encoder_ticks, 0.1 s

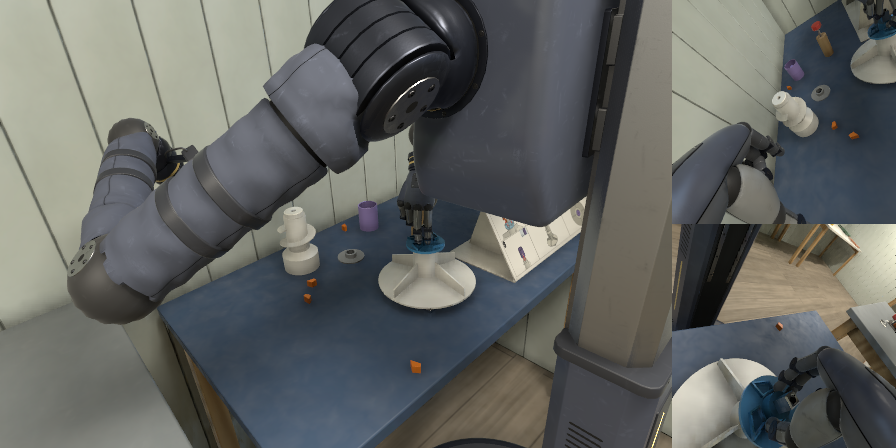R joints 44 55 -77 116 92 -62 -71, 311 -138 136, 0 2 -100, -51 86 1, 27, tips 15 25 124, 24 68 125, 6 67 126, -10 43 56, -22 41 51. L joints 38 47 -31 96 81 -78 -40, 528 239 247, 0 1 -100, -38 92 0, 55, tips 16 2 126, 16 -93 127, 6 -43 74, -10 -41 66, -21 -39 59. Torso joints 760. Base. Camera -217 512 587, 71 -55 -44, -65 -75 -11
2553,2670,1175,3373,3090,1339,1242,27,15,25,124,24,68,125,6,67,126,-10,43,56,-22,41,51,2475,2584,1691,3144,2973,1166,1592,55,16,2,126,16,-93,127,6,-43,74,-10,-41,66,-21,-39,59,760,0,0,2048

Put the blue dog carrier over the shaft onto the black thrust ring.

2566,2678,1185,3393,3100,1326,1259,38,15,18,124,24,77,125,6,75,126,-10,42,58,-22,40,52,2492,2535,1649,3108,3002,1124,1456,49,15,-3,125,16,-91,125,6,-44,75,-10,-40,66,-21,-39,60,760,0,0,2048
